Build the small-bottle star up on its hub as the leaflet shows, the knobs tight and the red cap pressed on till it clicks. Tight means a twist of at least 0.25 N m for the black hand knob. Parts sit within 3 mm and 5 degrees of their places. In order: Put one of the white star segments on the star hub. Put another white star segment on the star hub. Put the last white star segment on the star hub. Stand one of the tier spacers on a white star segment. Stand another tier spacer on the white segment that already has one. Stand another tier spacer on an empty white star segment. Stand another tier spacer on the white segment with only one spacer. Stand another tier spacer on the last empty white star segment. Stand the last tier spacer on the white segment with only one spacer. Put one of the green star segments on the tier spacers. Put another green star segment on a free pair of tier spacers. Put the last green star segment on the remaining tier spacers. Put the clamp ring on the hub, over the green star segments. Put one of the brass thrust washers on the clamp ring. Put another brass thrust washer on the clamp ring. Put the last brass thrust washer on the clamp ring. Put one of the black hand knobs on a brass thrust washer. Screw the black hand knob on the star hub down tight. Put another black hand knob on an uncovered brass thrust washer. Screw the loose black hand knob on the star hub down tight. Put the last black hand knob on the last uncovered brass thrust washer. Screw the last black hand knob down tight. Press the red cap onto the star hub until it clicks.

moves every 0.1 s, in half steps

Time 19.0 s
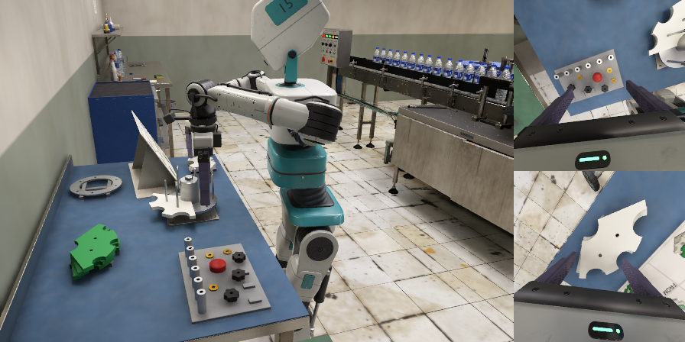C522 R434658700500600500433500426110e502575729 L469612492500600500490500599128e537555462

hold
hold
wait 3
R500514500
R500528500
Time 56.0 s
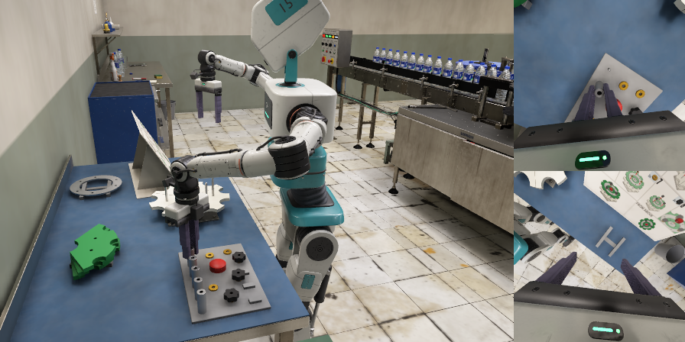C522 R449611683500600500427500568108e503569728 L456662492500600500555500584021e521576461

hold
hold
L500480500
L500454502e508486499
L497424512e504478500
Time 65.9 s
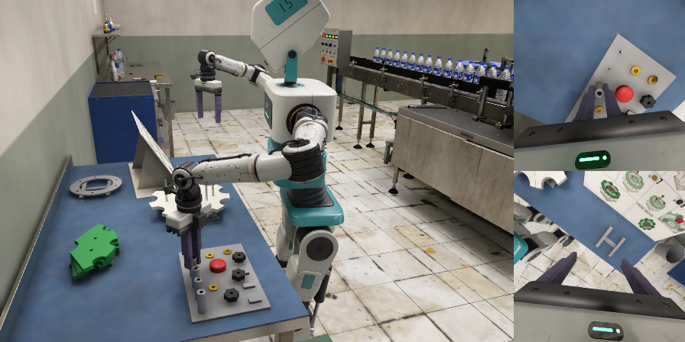C522 R449611683500600500427500568108e503569728 L460662480500600500554500584021e529577460

L500480500
L498454504
L492426521e494478503
L482406542
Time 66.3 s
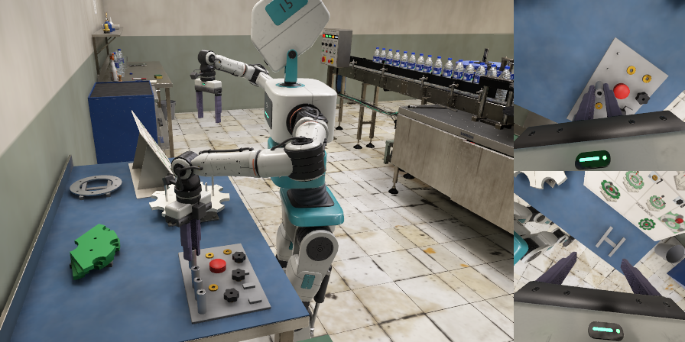C522 R449611682500600500427500568108e502569728 L459653482500600500554500584021e529575460

L468406571
L460420594
L452434610500498500500e416454532
L450444617e409452543
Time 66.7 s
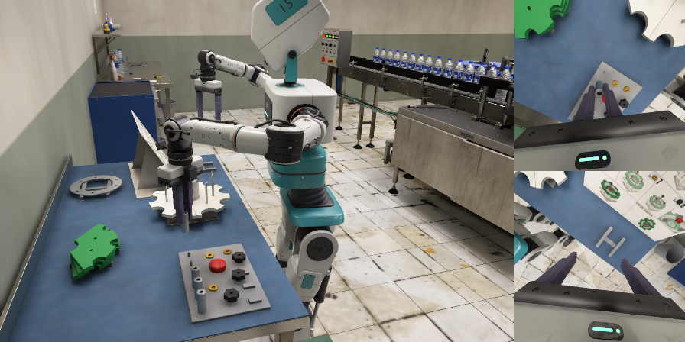C522 R449611683500600500427500568108e502569728 L452637498500600500554500584021e515566464

L449454619e406456553
L449462623e407460563
L447468625
L447472625
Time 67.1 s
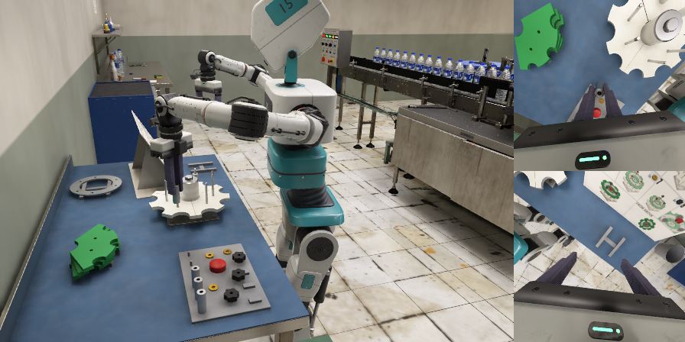C522 R449611683500600500427500568108e502569728 L441627524500600499554500584021e495557478

L447478625502498500500
L445484625e423480601
L445492623e433484606
L450498617
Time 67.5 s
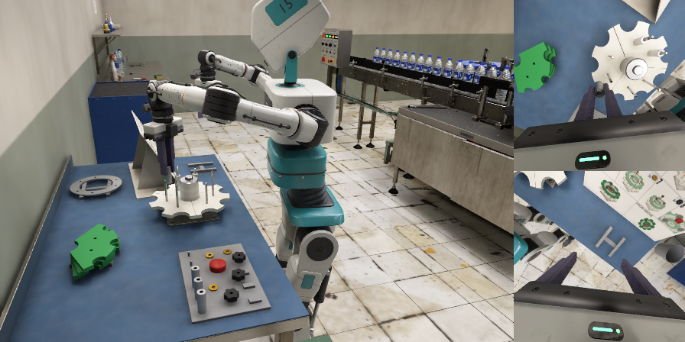C522 R449611683500600500427500568108e502569728 L428623555501600500553500585021e478553501

L460508594
L469516565
L483520532
L493518509
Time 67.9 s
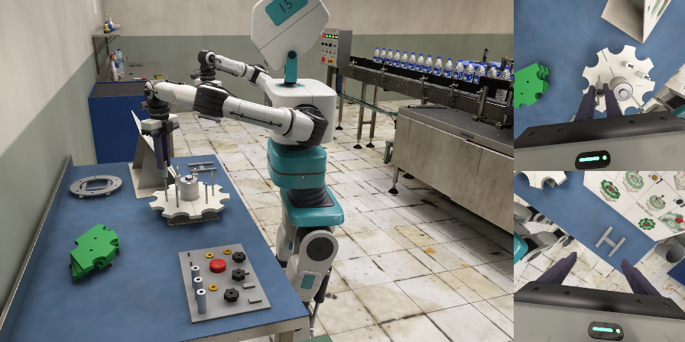C522 R449611683500600500427500568108e502569728 L422625571501600500553500585021e471556515

hold
hold
hold
L500500500
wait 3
